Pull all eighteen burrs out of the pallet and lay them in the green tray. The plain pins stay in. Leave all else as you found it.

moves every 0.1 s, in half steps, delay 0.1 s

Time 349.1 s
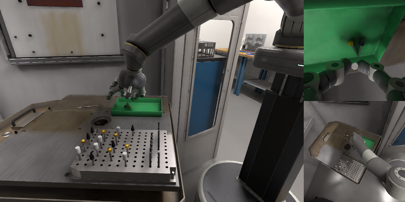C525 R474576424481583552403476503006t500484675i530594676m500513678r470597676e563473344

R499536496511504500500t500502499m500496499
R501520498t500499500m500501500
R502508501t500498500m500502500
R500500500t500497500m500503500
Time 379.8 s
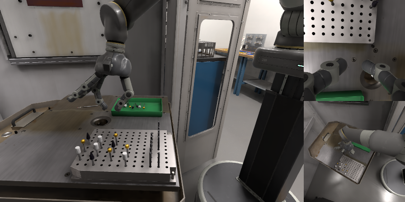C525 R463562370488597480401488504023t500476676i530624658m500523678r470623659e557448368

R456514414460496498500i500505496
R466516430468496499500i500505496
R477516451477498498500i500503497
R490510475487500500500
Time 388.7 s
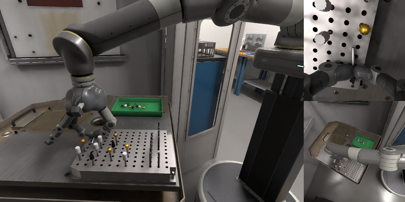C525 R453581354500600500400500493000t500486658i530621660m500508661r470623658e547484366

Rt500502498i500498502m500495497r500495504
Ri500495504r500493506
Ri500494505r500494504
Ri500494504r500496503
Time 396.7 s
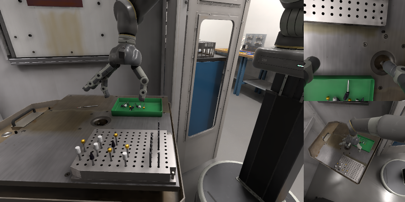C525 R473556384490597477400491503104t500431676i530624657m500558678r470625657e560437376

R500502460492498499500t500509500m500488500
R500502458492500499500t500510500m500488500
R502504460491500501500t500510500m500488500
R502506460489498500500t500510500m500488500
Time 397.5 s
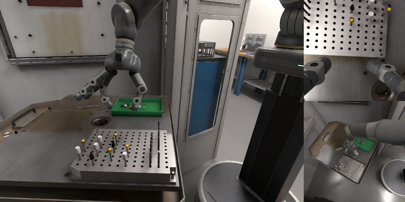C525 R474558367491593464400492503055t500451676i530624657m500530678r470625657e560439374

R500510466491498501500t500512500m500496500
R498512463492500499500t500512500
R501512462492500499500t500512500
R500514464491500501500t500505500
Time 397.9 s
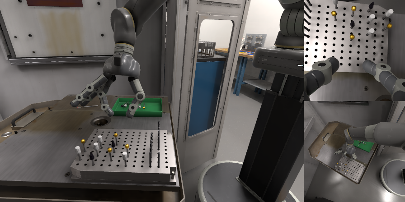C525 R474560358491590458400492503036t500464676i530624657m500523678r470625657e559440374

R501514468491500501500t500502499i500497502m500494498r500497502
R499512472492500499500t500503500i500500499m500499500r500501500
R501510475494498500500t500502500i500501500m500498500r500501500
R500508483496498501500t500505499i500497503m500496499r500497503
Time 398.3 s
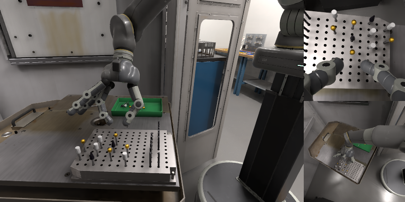C525 R474563352491588453400492503027t500470676i530623658m500520677r470623658e557443374

R500506489496500501500t500502500i500501499m500502500r500501500
Ri500501500m500500499r500499500
Rt500502501m500504501r500504496
hold
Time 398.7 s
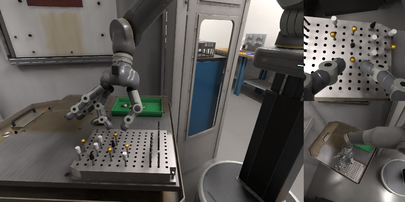C525 R474565348492586450400492503023t500473675i530623658m500520677r470622660e556444374

Rr500503497
R500500500t500501500
R499510496
R500528487r500503497
R501536485t500506500m500496500r500505495
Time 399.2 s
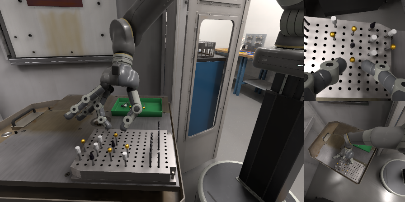C525 R474565348492586450400492503024t500475676i530625657m500522678r470620661e556445374

R500532489
R501522496m500495500
R501514498t500506500m500495500
R501508498t500506500m500495500
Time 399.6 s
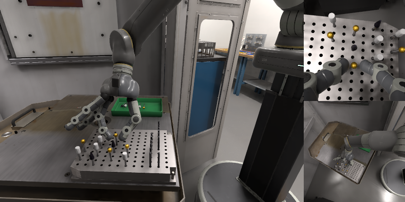C525 R474572345492586450400492503015t500480676i530624657m500518678r470619662e554449373

R500504500m500495500
R499502502t500506500m500495500
Rt500506500m500495500
R500492500m500495500e505498491
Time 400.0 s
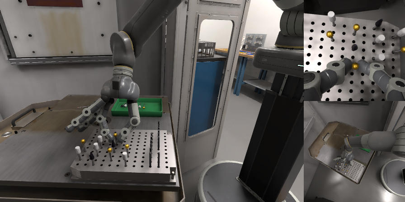C525 R474573345492586450400492503004t500485676i530624657m500513678r470619662e554449373

R500478500t500502499m500496499r500505495
R501452498504500499500t500505497i500496503m500491496r500503498
R500422500509502499500t500509495i500493506m500486492r500498501
R501424498509502499500i500493506m500486493r500494504
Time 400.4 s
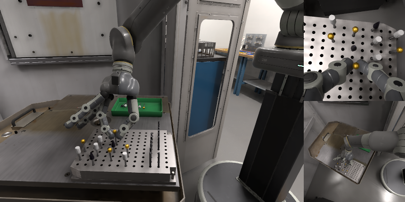C525 R474568345492587451400492503001t500487676i530624658m500512679r470619662e556447372

R501462498t500510496i500492506m500485494r500492506
Ri500492506m500485494r500492506
R497502501i500492506r500492505
Ri500492505r500492505
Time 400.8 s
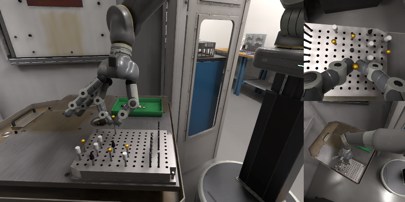C525 R473559345491589454400492504000t500488676i530614665m500511678r470613667e560441370

Ri500492505r500492505
R501500504502500501500i500493504r500492505
R506498525510500501500i500492504r500493504
R514496550518502502500
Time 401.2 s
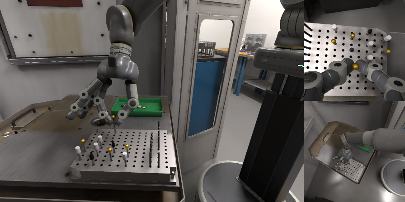C525 R473559346491589455400492503000t500488676i530605671m500511678r470603673e560441370

R523498572526504503500i500494503
R525504590535506504500i500494503r500498500
R525510596539506503500e531490462
R524512598539506503500r500498501e528498457
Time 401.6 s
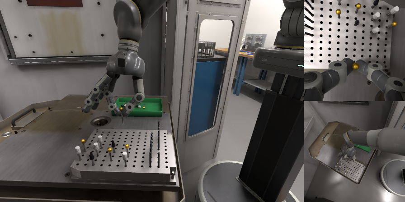C525 R478559361488595472401489505000t500488676i530598675m500511678r470598675e566436367

R528516599539506503500r500497501e524504458
R532520601539506503500e523512455
R529524602539506503500
R527526603541506504500
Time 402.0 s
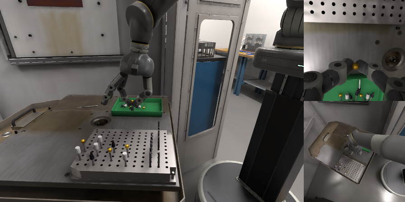C525 R484563383485599501401485505000t500488676i530595676m500511678r470595676e571437359

R526528601541506504500
R524530598539506503500
R526534594539506503500
R524538592538506505500
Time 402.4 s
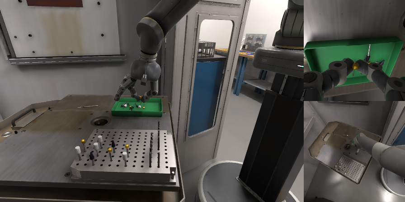C525 R489569406483594529402480505000t500488676i530595677m500511678r470594676e572445349

R520534575532504505500
R513526553523504502500
R507516528513502500500
hold
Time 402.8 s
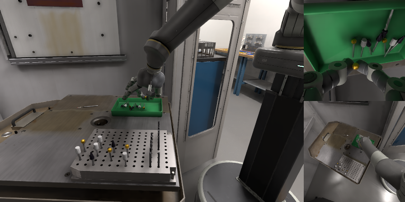C525 R493575423482585550403477504000t500488676i530595677m500511678r470594676e571459341

hold
R502500501502500501500
hold
R500504500
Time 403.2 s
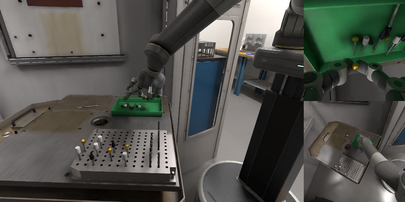C525 R494576424481583552403476503000t500488676i530595677m500511678r470594676e571461340

R500518500506502500500
R500532500513504500500t500507497m500488495
R501530498511502500500t500502499m500496498e508564471
R501522498t500499500m500501500
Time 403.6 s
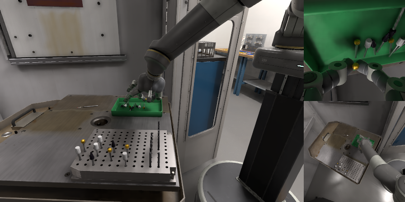C525 R494580424482581556403476504000t500488676i530595677m500511678r470594676e571469336

R501510503t500498500m500502500
R498498499t500497500m500503500
R497472486492498499500t500496500m500504500
R493448472484498498500t500489500i500515492m500510500r500514493
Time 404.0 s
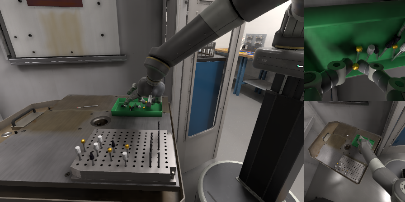C525 R494583424483580558403476503003t500486676i530595677m500513678r470594676e572473334

R483440452474496497500i500520488m500508500r500520489
R472444430465494496500i500521487
R464452417463494495500i500516489r500516489
R462462416463496495500t500499500i500512491r500512491
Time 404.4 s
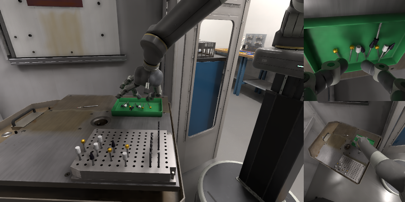C525 R490571413482589541402479504022t500476676i530612667m500522678r470611668e572453343

R460472411461494497500i500507494r500510492
R460480409461494497500r500506495
R460484409461494497500i500502498e476478549
R462488410461494497500i500504496
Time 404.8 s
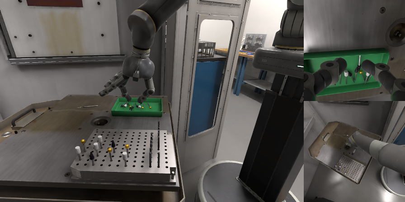C525 R482564393484598515402483505023t500475676i530622660m500522678r470623658e570442354

R461492407461494497500
R461496407461494497500
R462500405461494497500i500503497
R464504406459494496500
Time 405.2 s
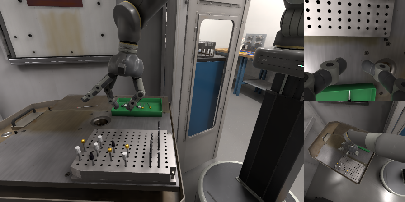C525 R473562372486598487401487505023t500475676i530622660m500522678r470624657e564441364

R464508406459494496500
R464512411461494497500
R471514428468496499500i500503497
R482516451477498500500
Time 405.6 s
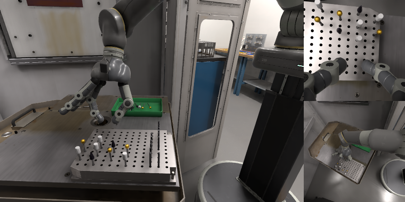C525 R465563352491591459400492503023t500475676i530621660m500522678r470624657e555448372

R492510474e487522506
Ri500503497e496510499
hold
Ri500503497
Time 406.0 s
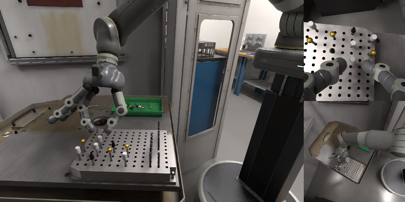C525 R463565344492586450400492503023t500475676i530620662m500522678r470624657e552453373

R499502502498500499500i500503497
Ri500503497
R501508496i500503497
R502522488
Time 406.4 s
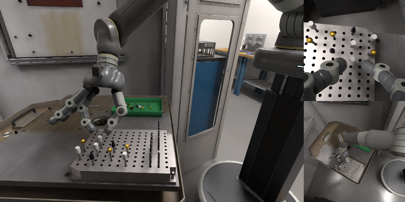C525 R463565345492586450400492503023t500475676i530617663m500522678r470624657e552453374

R501530485t500506500i500508493m500495500
R498528487
R501518492m500495500
R501510496t500506500m500495500
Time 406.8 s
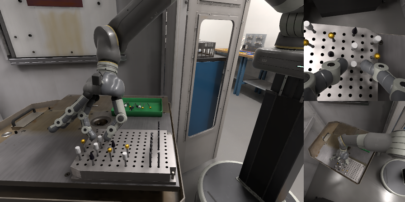C525 R463570342492586450400493503017t500479676i530619662m500519678r470624657e551456373

R500504500t500506500m500495500
Rm500495500
R499494502t500501499m500498499
R500482500t500504498i500502498m500493497r500498502
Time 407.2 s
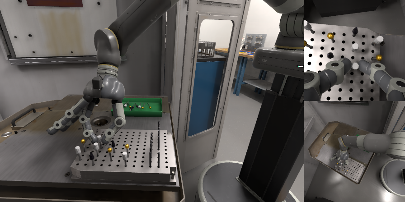C525 R463572342492586450400492503008t500484676i530621660m500515679r470624657e551457373

R500454500504500501500t500507496i500498502m500487494r500493506
R498420499508500501500t500510496i500494505m500485494
R498424499509500499500i500492506r500492506
R501462498507500498500i500492506r500492506
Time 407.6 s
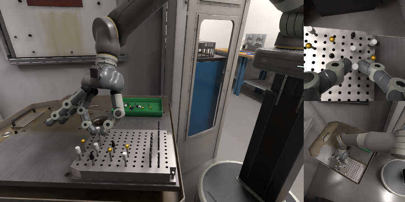C525 R463562342491587452400492503006t500484675i530619662m500514678r470619662e554451372

Ri500493505r500492506
Ri500493505m500486494r500492505
Ri500494504r500492505
R506498513504502501500r500492505
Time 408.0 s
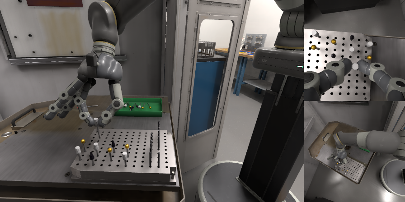C525 R463557342492589455400492503006t500484675i530610669m500514678r470610668e556449371

R516498533510502501500i500499500r500492505e516480485
R527496554518502502500i500499500r500492504e526470480
R535500574528504504500i500498501r500495502
R540506589533506503500i500495503r500497501
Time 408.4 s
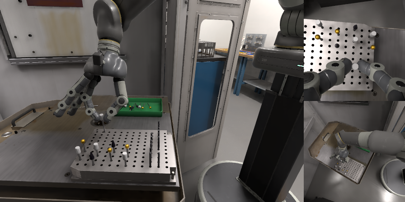C525 R466557349490592462401491504006t500484675i530606671m500514678r470601674e559445368

R541510593535506502500i500495503r500496501
R541512593535506502500
R542516590535504502500
R542518590535504502500
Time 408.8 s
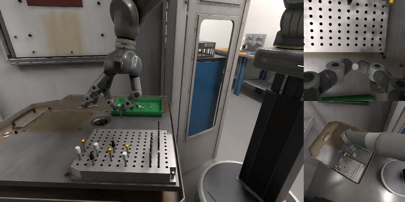C525 R475559369486598486401487506006t500484675i530601674m500514678r470595676e566439363

R542520590535506504500
R540522589535506504500e522516451
R540524589535504502500e519528447
R541526587535504502500
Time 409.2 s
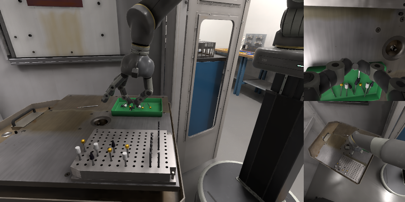C525 R483563386483598507402483506006t500484675i530600674m500514678r470594676e571439355

R540530589535506502500
R538532588537506505500
R537534588537506505500
R532532575531504503500
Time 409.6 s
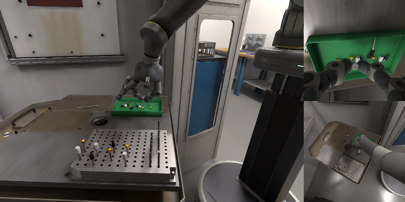C525 R492570409482592535402479505006t500484675i530600674m500514678r470594676e574447345

R524528557523502502500
R515518535515502501500
R506508513508502501500
hold
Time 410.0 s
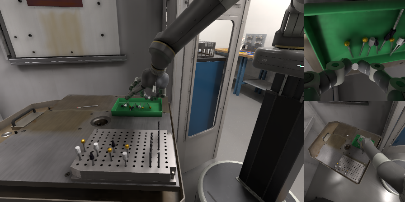C525 R497575422482584551403477504006t500484675i530600674m500514678r470594676e573458339

hold
hold
R500518500508500501500
R501534498513502498500t500507498m500489496
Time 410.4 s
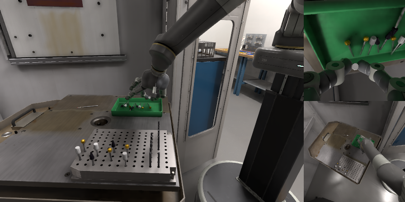C525 R498576422482583552403476504006t500484675i530600674m500514678r470594676e574460338

R499534496511502500500t500502499m500496499
R500522500t500499500m500501500
R501510503500500500500t500498500m500502500
R501498498498500499500t500497500m500503500
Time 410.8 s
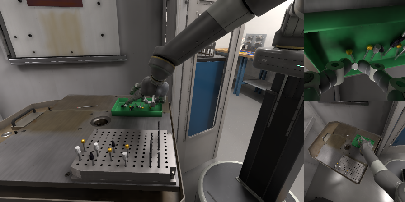C525 R498582422482580558403476503008t500483676i530600674m500515678r470594676e574471333

R495476490494500500500t500496500m500504500
R488454479485498499500t500493500i500512493m500506500r500513493e501440520
R475446457475496498500i500514491r500517491e498420535
R461450437470496496500i500513491r500522488e493414549
